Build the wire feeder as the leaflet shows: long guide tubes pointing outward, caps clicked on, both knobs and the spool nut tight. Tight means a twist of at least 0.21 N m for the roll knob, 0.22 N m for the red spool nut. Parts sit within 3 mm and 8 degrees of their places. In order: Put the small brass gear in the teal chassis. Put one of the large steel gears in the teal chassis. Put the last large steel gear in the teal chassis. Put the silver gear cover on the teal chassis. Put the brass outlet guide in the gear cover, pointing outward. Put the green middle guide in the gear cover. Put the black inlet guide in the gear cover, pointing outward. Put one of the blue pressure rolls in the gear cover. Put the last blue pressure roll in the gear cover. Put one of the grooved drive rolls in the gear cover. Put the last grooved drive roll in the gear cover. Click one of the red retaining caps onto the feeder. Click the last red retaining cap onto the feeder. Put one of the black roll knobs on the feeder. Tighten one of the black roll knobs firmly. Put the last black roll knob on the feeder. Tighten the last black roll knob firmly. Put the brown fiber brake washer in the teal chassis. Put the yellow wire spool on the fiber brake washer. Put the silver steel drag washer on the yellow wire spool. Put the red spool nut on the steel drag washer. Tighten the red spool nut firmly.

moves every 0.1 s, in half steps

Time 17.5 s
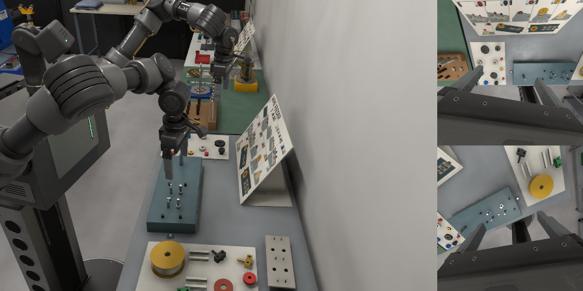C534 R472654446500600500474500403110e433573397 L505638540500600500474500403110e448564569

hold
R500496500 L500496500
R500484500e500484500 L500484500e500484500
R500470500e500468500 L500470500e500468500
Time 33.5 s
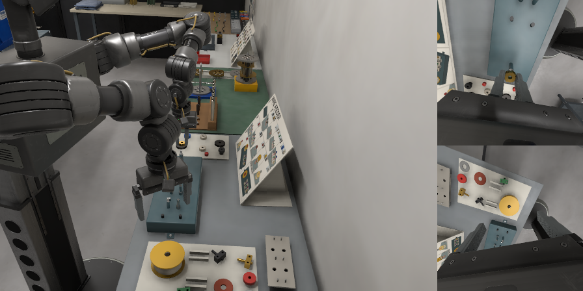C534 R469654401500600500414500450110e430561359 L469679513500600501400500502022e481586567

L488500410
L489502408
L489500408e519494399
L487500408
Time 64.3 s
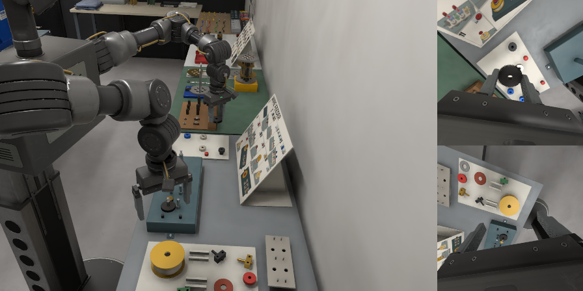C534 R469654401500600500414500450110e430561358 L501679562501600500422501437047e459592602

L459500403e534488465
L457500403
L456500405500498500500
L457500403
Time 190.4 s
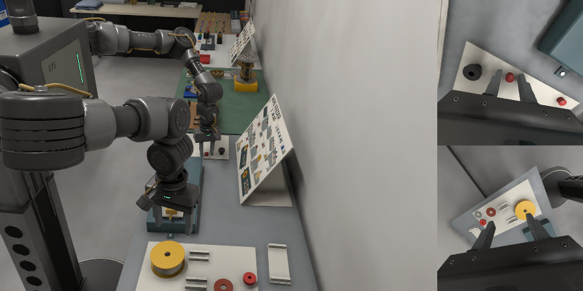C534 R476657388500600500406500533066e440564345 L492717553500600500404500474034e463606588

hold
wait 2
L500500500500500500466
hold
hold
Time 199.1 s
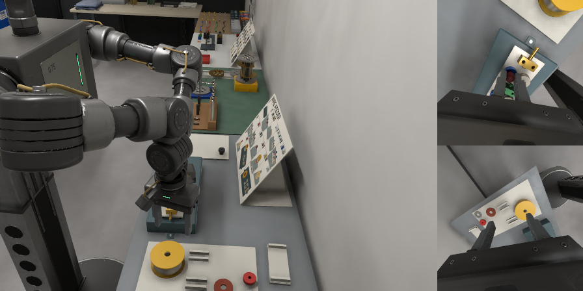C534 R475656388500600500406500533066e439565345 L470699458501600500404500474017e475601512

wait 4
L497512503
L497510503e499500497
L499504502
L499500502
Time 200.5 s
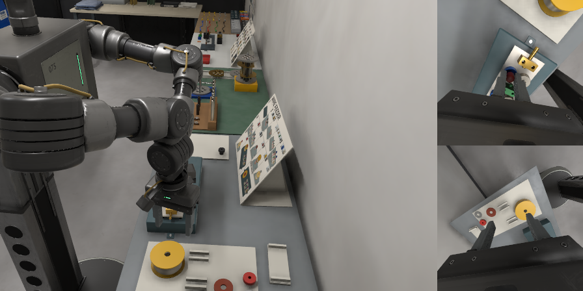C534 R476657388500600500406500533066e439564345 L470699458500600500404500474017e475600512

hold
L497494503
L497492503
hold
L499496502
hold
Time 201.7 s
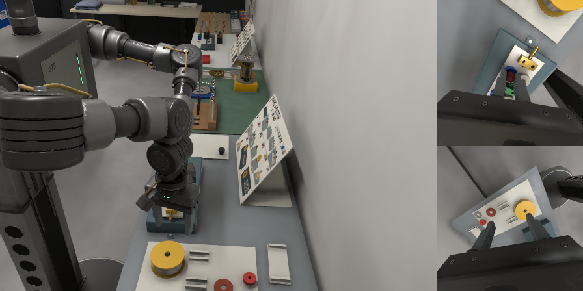C534 R475657388500600500405500533066e439564345 L470698458500600500404500474017e475599512

L497508501
L499510502
L499512502
L499512502
L499514502
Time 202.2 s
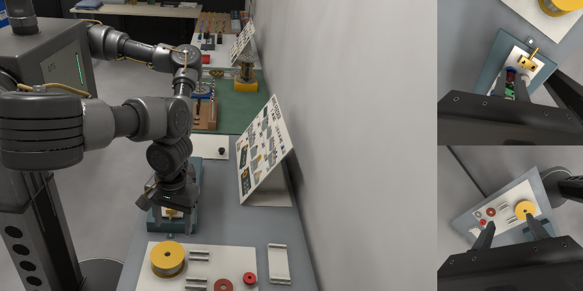C534 R475656388500600500405500533066e440565345 L470699458500600500404500474017e475600511

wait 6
L499512502
L499510502
L499508502
L497504501
L497502501
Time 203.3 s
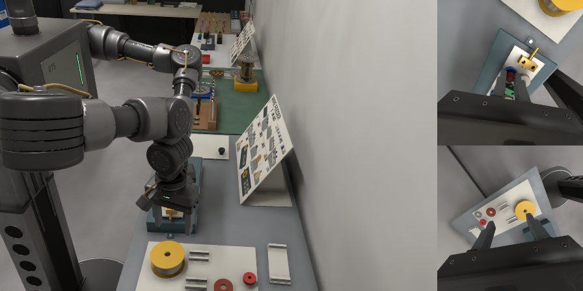C534 R475657388500600500406500533066e439565345 L470699458500600500404500474017e475600511

L497500501
L499498502
L499496502
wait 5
L499496502500500500514
L499496502500500500511
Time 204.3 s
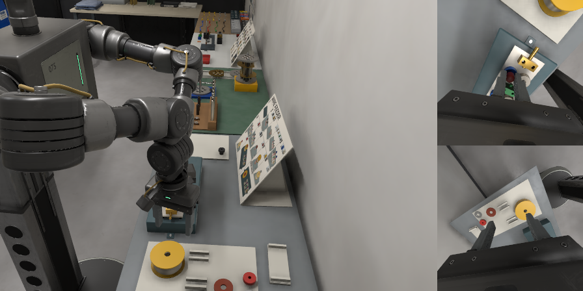C534 R476657388500600500406500533066e439564345 L470699458500600500404500474017e475600512

hold
hold
hold
hold
hold
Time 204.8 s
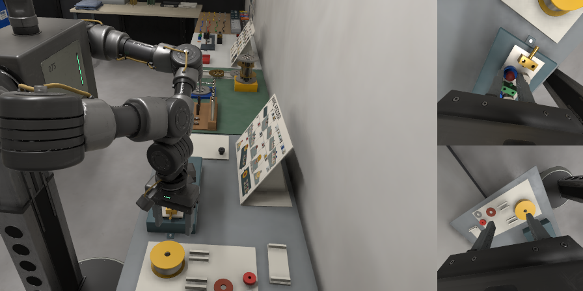C534 R476657388500600500405500533066e440565345 L470698458500600500404500474028e475600512

hold
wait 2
L498488499
L498476499
L500464500
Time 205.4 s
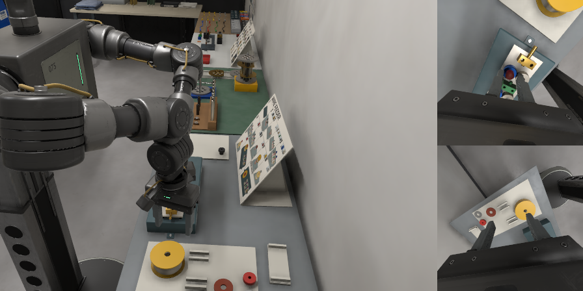C534 R476657388500600500405500533066e439565345 L470696458500600500404500474028e475598512

L499456504
L500440513e508452515
L500432527500502500504
L501446559500504500500
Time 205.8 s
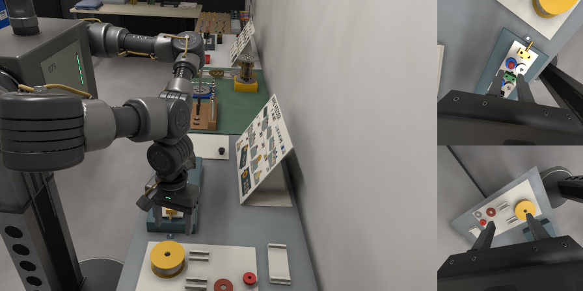C534 R476657388500600500405500533066e439565345 L470684461500600500403500474028e477589516

L500470588
L499488604501504503500
L500496609501506503500e506486600
L498500606
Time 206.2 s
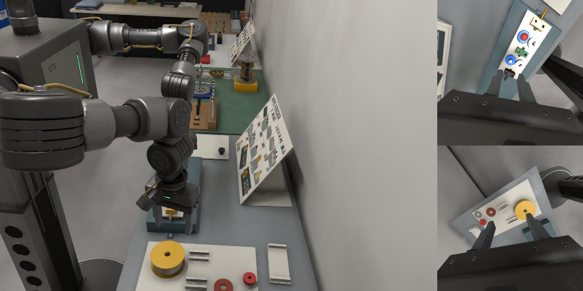C534 R476656389500600500405500533066e439565345 L470680481500600500403500477032e479585536

L498500602500504500500
L497500604500504500500
L499500602500504500505
L498502606502504501500e477492602
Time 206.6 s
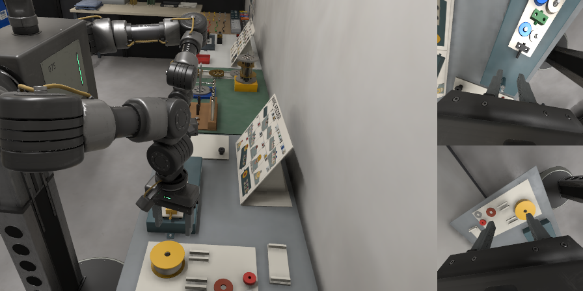C534 R475657388500600500406500533066e439564345 L470680501500600500402500480032e477584558

L494506605502506501500
L489512603500506500497
L480520597500506500500
L471530594500506500500
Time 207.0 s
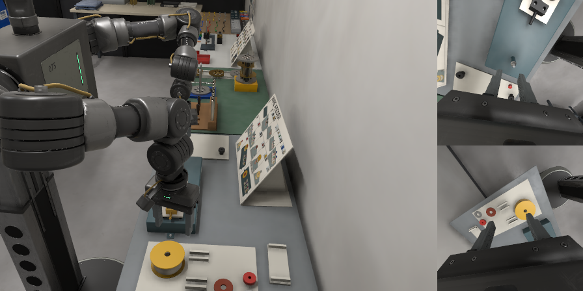C534 R476657388500600500405500533066e440564345 L468682525500600500401500484034e469585580

L463538591502506501500e454524582
L459544590502506501500
L459546584500506500500
L465556571500504500500
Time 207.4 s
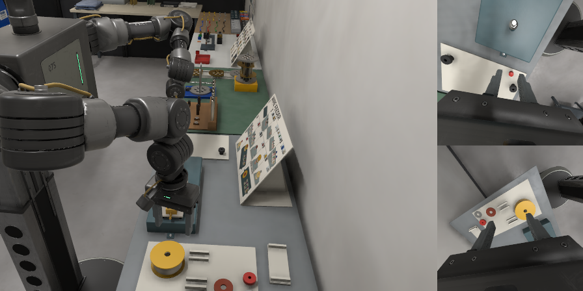C534 R476657388500600500405500533066e440564345 L460691544500600500401500489034e458592597

L471568558500504500500
L482570536
L492562518e490536505
L498552506
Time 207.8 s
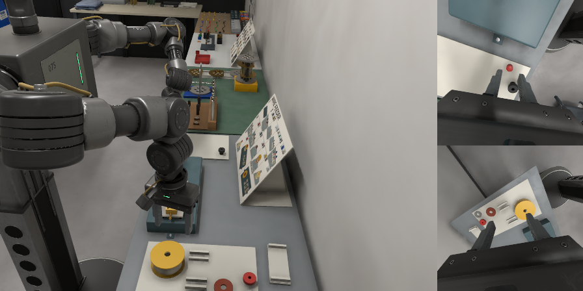C534 R475656389500600500406500533066e439565345 L456705553499600500400499491034e451601604

L500542500
L500534500
L499528502
L499522502
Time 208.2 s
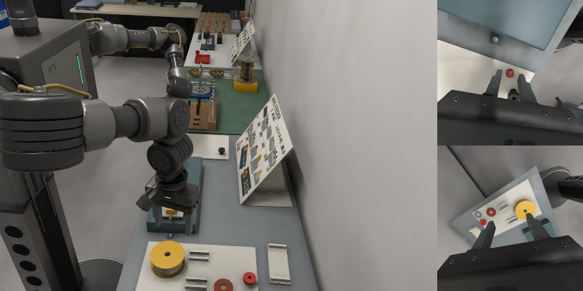C534 R476656388500600500406500533066e439565345 L456713553500600500400500491034e451606603

L500516500
L501514498
L500510500
L500506500
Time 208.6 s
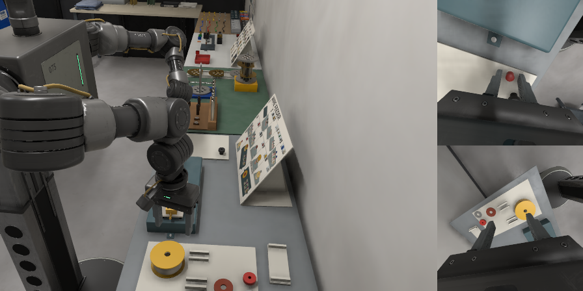C534 R476657388500600500406500533066e439565345 L456717553500600500400500491034e451609602

hold
hold
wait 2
L500498500500500500466
hold
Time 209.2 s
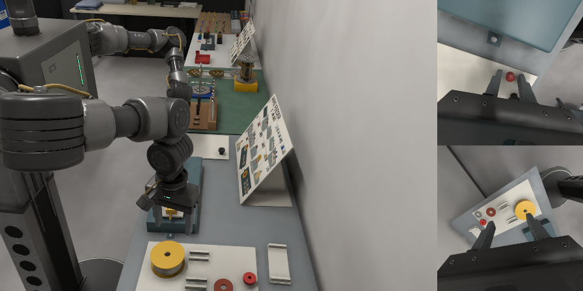C534 R476657388500600500405500533066e439565345 L456717553500600500400500491034e451609602

L498500499
hold
hold
hold
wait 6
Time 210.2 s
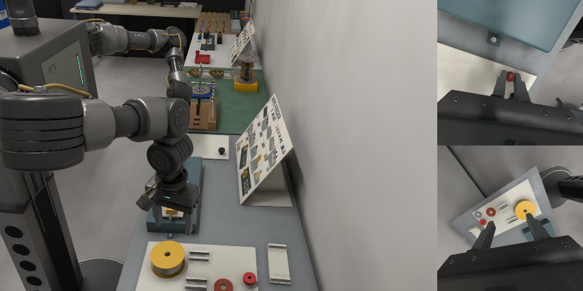C534 R476657388500600500405500533066e439565345 L456717553500600500400500491017e451609602

L500490500
L500478500
L499464502
L499456502
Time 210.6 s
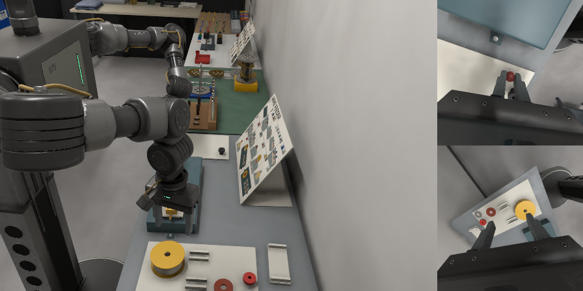C534 R476657389500600500406500533066e439565345 L456711553500600500400500491017e451606603

L501442498e503458505
L502428494
L510418482
L518418464
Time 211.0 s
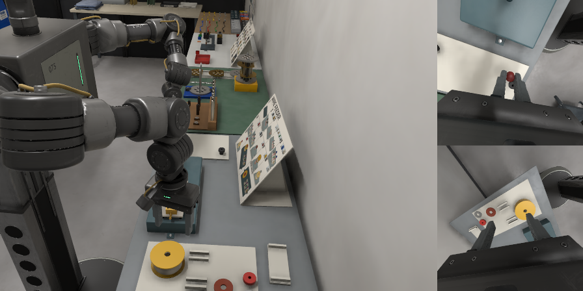C534 R475656389500600500406500533066e439565345 L457696551500600499400500491017e452596604

L529430442
L536446425
L541456416e562464417
L539462414
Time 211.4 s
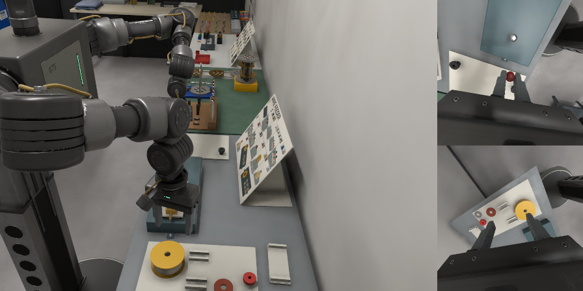C534 R476657388500600500406500533066e439565345 L465684535500600500400500491017e463587591

L532468411
L525476405
L518484401e544486400
L511492399
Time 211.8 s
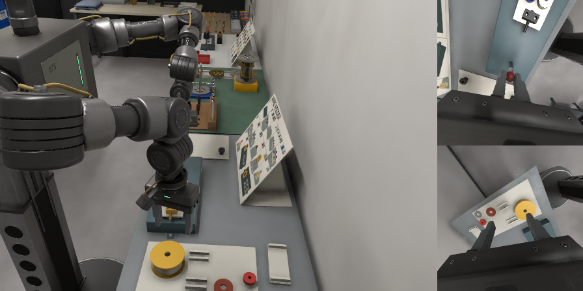C534 R475656389500600500405500533066e439565345 L469679515500600500400500491017e473583571

L507498397
L504502401
L501500402
L501500404e512500401
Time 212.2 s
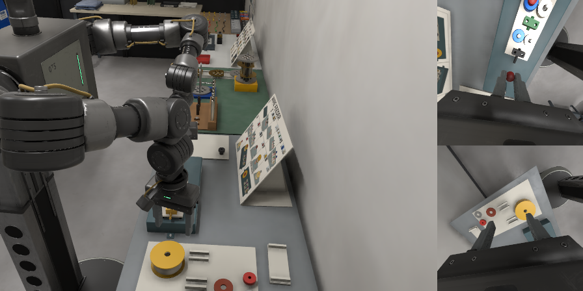C534 R476657388500600500406500533066e439565345 L470680493499600500400499491017e478584550

L502504413
L504512421
L502526440
L502538461
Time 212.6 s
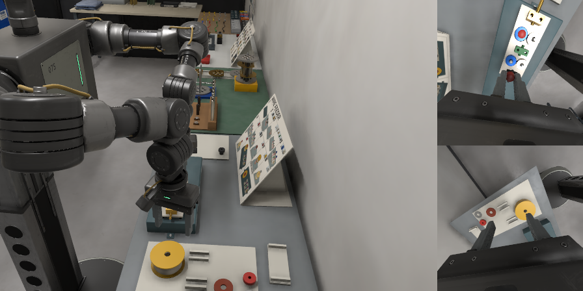C534 R475657388500600500406500533066e439565345 L471684478499600500400499491017e479587533

L500542481
L500540494
L500534500
L501526503
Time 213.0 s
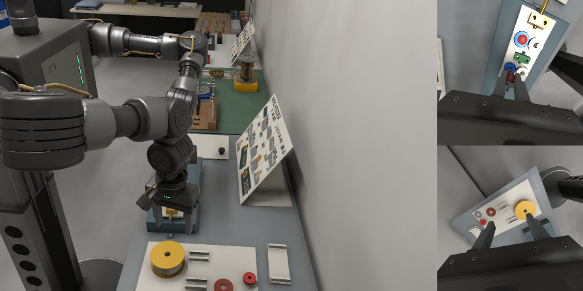C534 R476656389500600500405500533066e439565345 L471692476500600500400500491017e479594530

L499520502
L500518500
L498514499
L498510499
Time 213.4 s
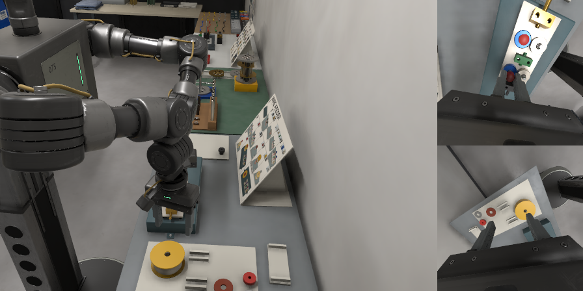C534 R476657388500600500406500533066e439565345 L471695476500600500400500491017e479597529

L500504500
L500502500
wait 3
L500500500
L500502500
L500504500
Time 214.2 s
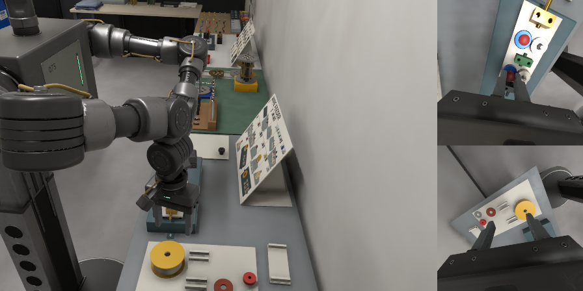C534 R476657388500600500406500533066e439565345 L471696476500600500400500491017e479598529

L500506500
L500508500
L500508500
L500508500
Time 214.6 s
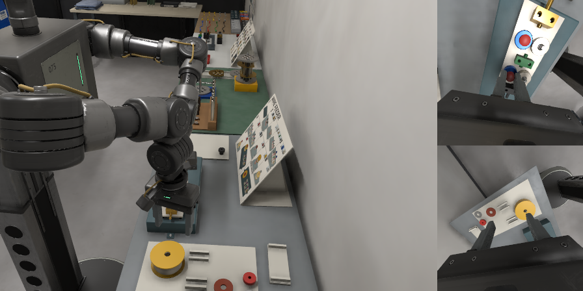C534 R476657388500600500406500533066e439565345 L471697476500600500400500491017e478599529

L500508500
L500508500
L499510502
L499512502e499502496
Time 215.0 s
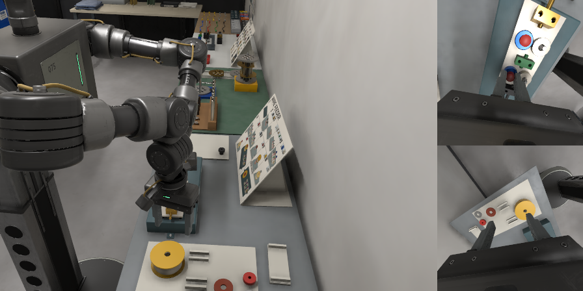C534 R475656389500600500405500533066e439565345 L471698476500600500400500491017e478599529

L500514500
L500516500
L500518500
L500520500
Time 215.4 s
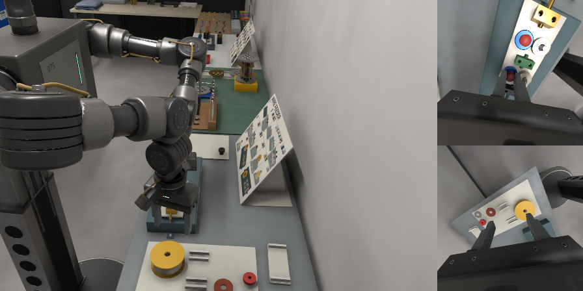C534 R475656389500600500405500533066e440565345 L471698476500600500400500491017e478599529

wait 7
L500516500
L500512500
L500508500
L500504500
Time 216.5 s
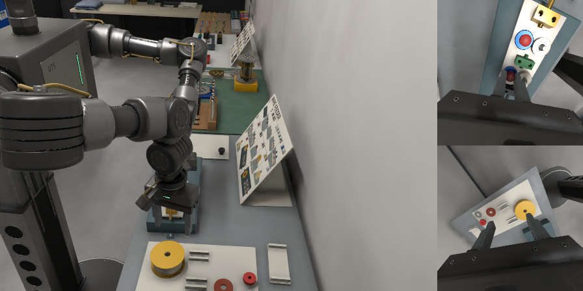C534 R475656388500600500406500533066e439565345 L471698476500600500400500491017e478599529

L500500500
L500498500
L500496500
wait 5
L500496500500500500515
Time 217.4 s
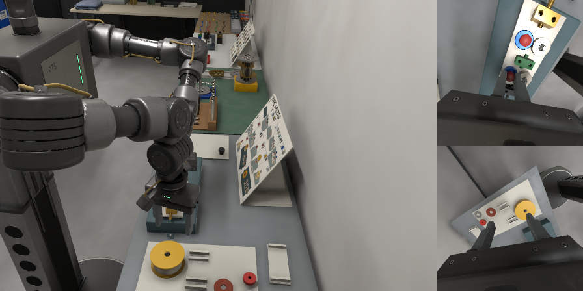C534 R476656388500600500406500533066e439564345 L471698476500600500400500491017e478599529

L500496500500500500511
hold
hold
hold
hold
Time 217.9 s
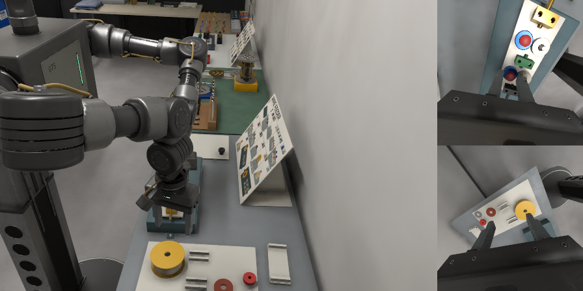C534 R476657388500600500405500533066e439564345 L471698476500600500400500491028e478598529

hold
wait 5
L498490499
L498478499
L500466500
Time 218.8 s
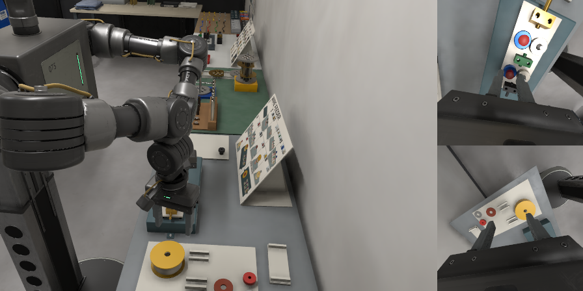C534 R476657388500600500405500533066e439565345 L471695476500600500400500491028e479597529

L499456502500500500504
L501442509
L504436522500496500505
L507448550500492500500e500454552
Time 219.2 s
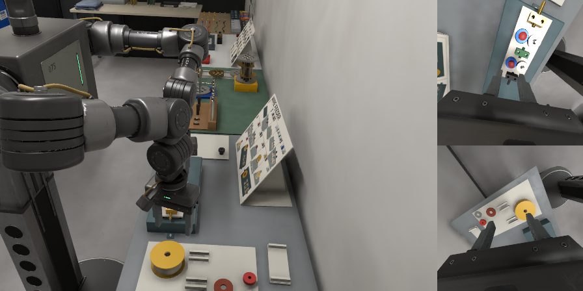C534 R476657388500600500405500533066e439565345 L471683479500600499401500489033e479589533

L510466581502486501505
L514484597500484500500
L515494599500484500504
L514500603500482500500
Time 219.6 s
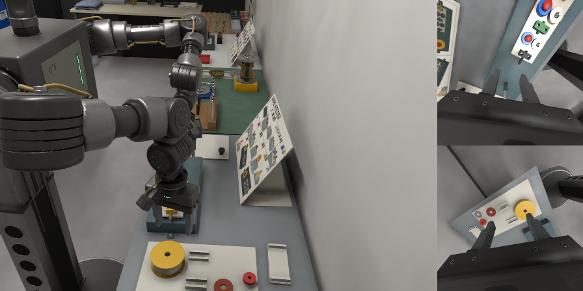C534 R476656389500600500405500533066e439565345 L474680500500600500403500477042e478584551

L515500601502482501503e478494596
L522504597502484501500
L530506593500484500500
L540512592500484500500
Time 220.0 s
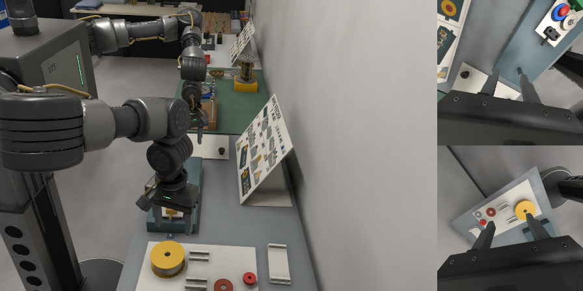C534 R475657388500600500406500533066e439565345 L480680520500600500406500465045e473584572

L548518588500484500500e472504564
L555522580500484500500
L560522577500484500504
L561524573500484500500
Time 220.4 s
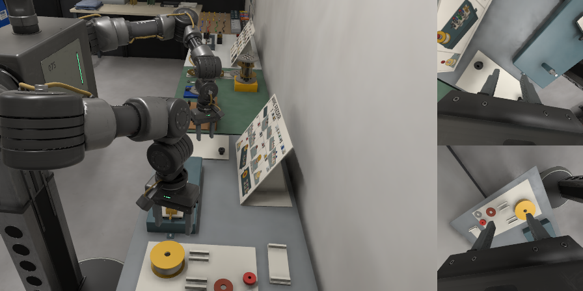C534 R476657389500600500405500533066e440564345 L492685537499600499411499455045e467586584

L561524573502486501500
L560528575503486499497
L556530570501486498500
L547538557501488498500
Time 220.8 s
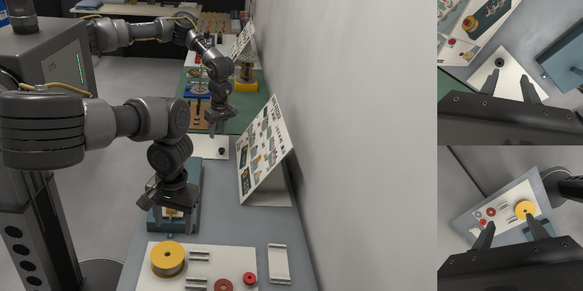C534 R476657389500600500406500533066e440564345 L503690551499600500415499447046e465590587

L535546542501490498500
L522550524e505528489
L510550509
L504544501
